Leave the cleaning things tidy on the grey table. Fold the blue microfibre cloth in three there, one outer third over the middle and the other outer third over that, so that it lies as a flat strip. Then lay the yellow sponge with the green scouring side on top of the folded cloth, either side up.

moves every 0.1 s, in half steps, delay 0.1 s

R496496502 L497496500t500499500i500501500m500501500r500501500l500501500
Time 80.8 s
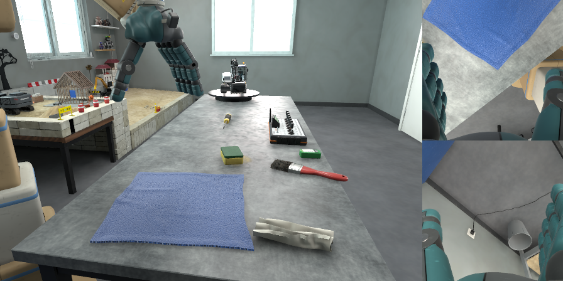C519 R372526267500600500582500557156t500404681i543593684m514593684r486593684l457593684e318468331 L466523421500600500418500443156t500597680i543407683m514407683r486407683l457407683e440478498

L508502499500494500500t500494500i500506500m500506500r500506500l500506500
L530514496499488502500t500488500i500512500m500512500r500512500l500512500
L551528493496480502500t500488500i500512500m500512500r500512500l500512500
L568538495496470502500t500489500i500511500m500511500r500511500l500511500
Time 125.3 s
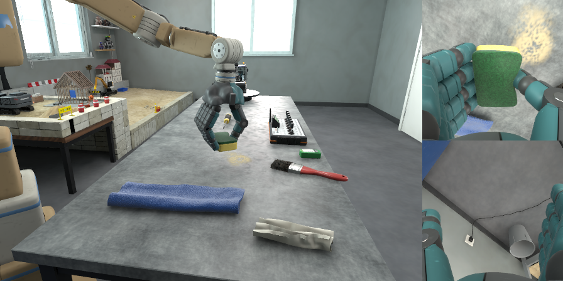C519 R372548267499600500582501557156t500404681i543593684m514593684r486593684l457593684e318490330 L506568459494600500594505534047t500540681i543467683m514467683r486467683l457467683e445484510

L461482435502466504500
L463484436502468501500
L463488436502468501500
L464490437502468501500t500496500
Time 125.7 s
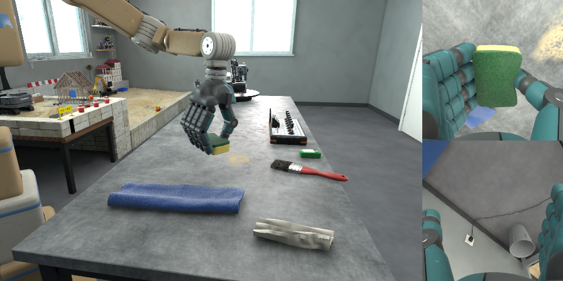C519 R372548267499600500582501557156t500404681i543593684m514593684r486593684l457593684e318490330 L499565445493600500582506557047t500540681i543467683m514467683r486467683l457467683e445489505

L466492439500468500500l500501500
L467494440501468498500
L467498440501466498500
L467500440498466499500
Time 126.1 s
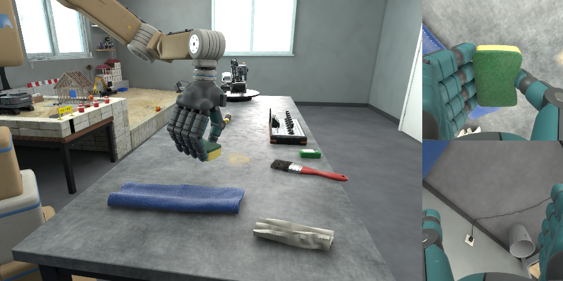C519 R372548267499600500582501557156t500404681i543593684m514593684r486593684l457593684e318491330 L491565431494600500565504576048t500541681i543467683m514467683r486467683l457467683e443496498

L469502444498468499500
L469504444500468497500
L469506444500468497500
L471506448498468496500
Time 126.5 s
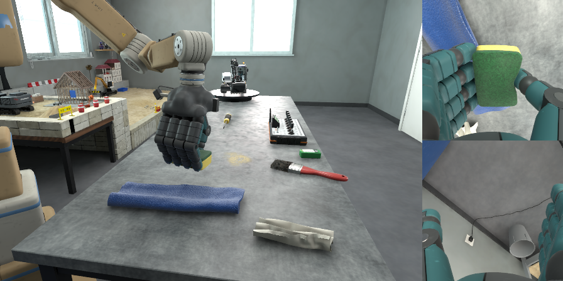C519 R372548267499600500582501557156t500404681i543593684m514593684r486593684l457593684e318491330 L485566418496600498543504590048t500541681i543467683m514467683r486467683l457467683e440504489

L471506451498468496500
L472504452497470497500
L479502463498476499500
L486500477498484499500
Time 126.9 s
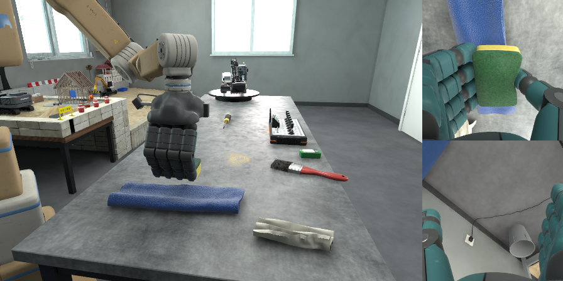C519 R372548267499600500582501557156t500404681i543593684m514593684r486593684l457593684e318491330 L479568407498600496521504598048t500541681i543467683m514467683r486467683l457467683e435511480

L491498489
hold
hold
hold
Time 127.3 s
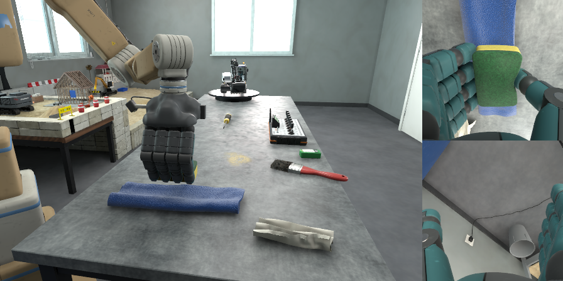C519 R372548267499600500582501557156t500404681i543593684m514593684r486593684l457593684e318491330 L478569405499600496516505599048t500541681i543467683m514467683r486467683l457467683e433513477

L499512502501500498500
L499526502
L497534500
L497536500
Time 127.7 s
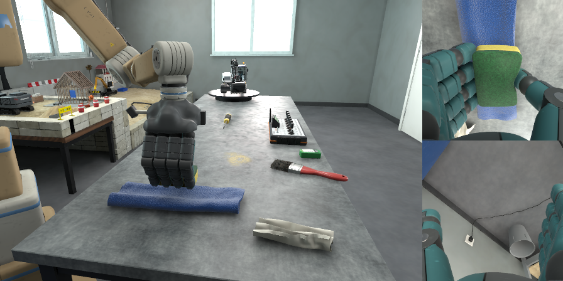C519 R372548267499600500582500557156t500404681i543593684m514593684r486593684l457593684e318491330 L478573405499600496516504599048t500541681i543467683m514467683r486467683l457467683e432514477

L496530502
L496520502
hold
hold
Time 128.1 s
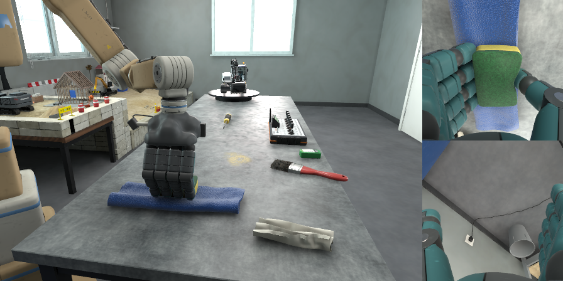C519 R372548267499600500582501557156t500404681i543593684m514593684r486593684l457593684e318491330 L478580405499600496516504599048t500541681i543467683m514467683r486467683l457467683e429516475

L497496500
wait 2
L499496502
hold
L500496500
hold
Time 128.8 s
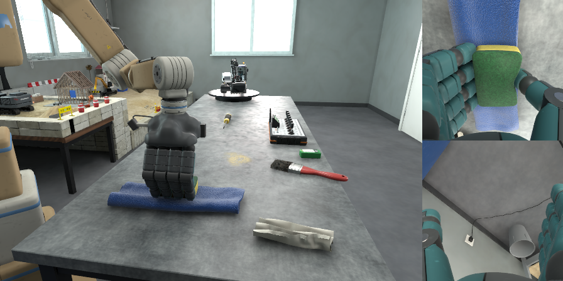C519 R372548267499600500582501557156t500404681i543593684m514593684r486593684l457593684e318491330 L478580405500600496516504599048t500541681i543467683m514467683r486467683l457467683e429516475

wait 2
Lt500497499i500499500m500499500r500499500l500499500
Lt500505500i500492501m500492501r500492501l500492501
Lt500513499i500483500m500483500r500483500l500483500
Lt500515500i500483500m500483500r500483500l500483500
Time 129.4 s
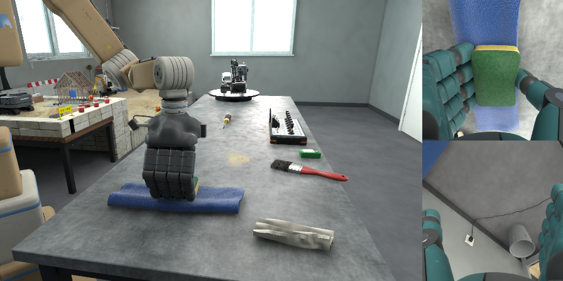C519 R372548267499600500582501557156t500404681i543593684m514593684r486593684l457593684e318491330 L479580405500600496516504599055t500543681i543462684m514462684r486462684l457462684e429516475

Lt500514499m500486499r500486499
Lt500508500m500493500r500493500
Lm500497500r500497500
Lt500501500i500499500m500499500r500499500l500499500
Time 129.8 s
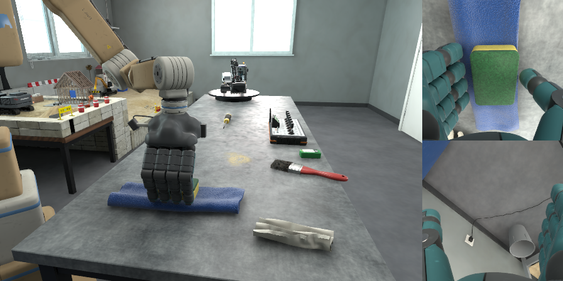C519 R372548267499600500582501557156t500404681i543593684m514593684r486593684l457593684e318491330 L479580405500600496516504599083t500556681i543447684m514447684r486447684l457447684e429516475

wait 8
L499488502
L497470500
L496450502
L495434503500500497500
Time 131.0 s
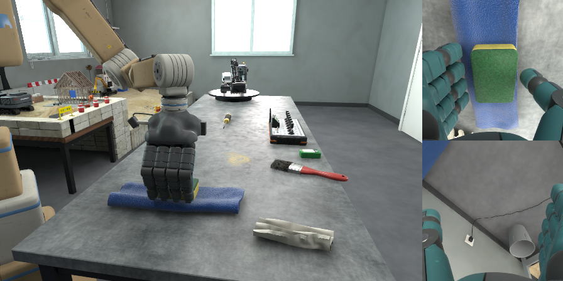C519 R372548267499600500582501557156t500404681i543593684m514593684r486593684l457593684e318491330 L478577405500600496516504599084t500556681i543447684m514447684r486447684l457447684e430515476

L492428503498500496500
L489426506497500495500
L485424508495500493500
L484426510494500492500
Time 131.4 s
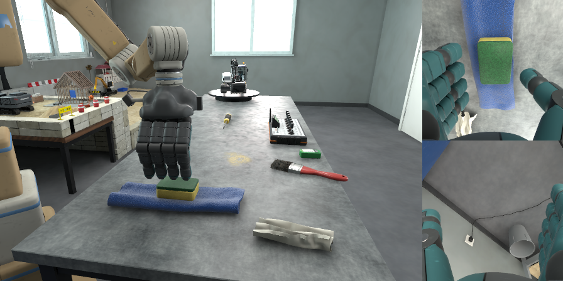C519 R372548267499600500582500557156t500404681i543593684m514593684r486593684l457593684e318491330 L477562406503600494516505599084t500556681i543447684m514447684r486447684l457447684e434512481

L484434510495500490500
L485450508498500493500
L490468505498500496500
L496486502
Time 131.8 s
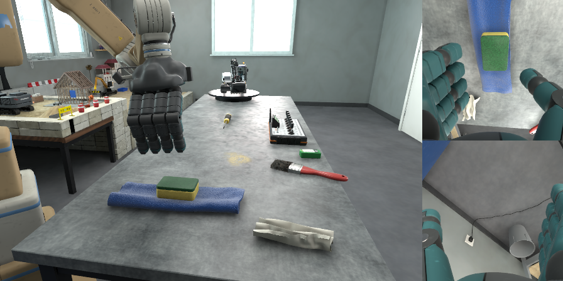C519 R372548267499600500582500557156t500404681i543593684m514593684r486593684l457593684e318491330 L474549408510599490517508598084t500556681i543447684m514447684r486447684l457447684e437507488

hold
L497496500
hold
hold
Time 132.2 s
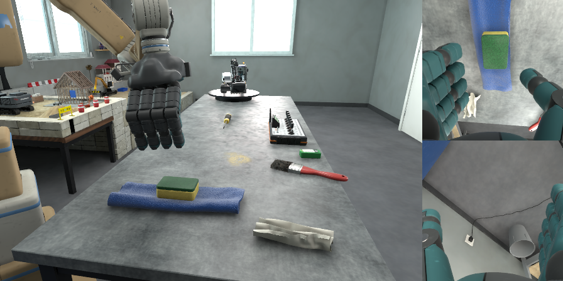C519 R372548267499600500582501557156t500404681i543593684m514593684r486593684l457593684e318491330 L474547408510599490517508598084t500556681i543447684m514447684r486447684l457447684e438506488

hold
L499496502
hold
hold
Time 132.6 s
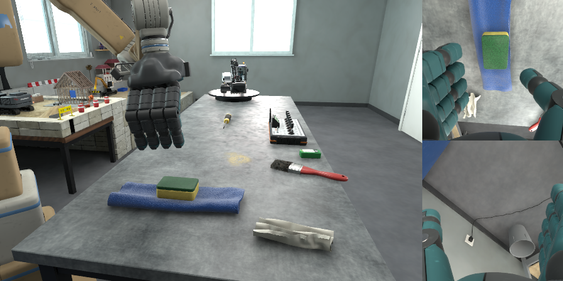C519 R372548267499600500582501557156t500404681i543593684m514593684r486593684l457593684e318491330 L474547408510599490517508598084t500556681i543447684m514447684r486447684l457447684e438506488

hold
hold
hold
hold
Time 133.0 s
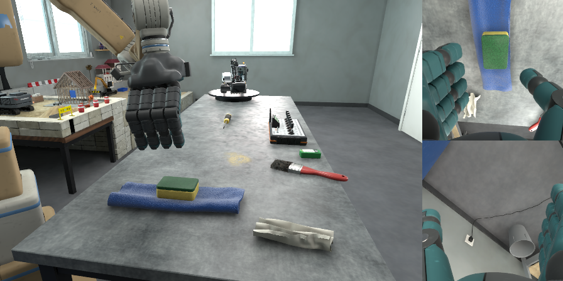C519 R372548267499600500582501557156t500404681i543593684m514593684r486593684l457593684e318491330 L474547408510599490517508598084t500556681i543447684m514447684r486447684l457447684e438506488

done
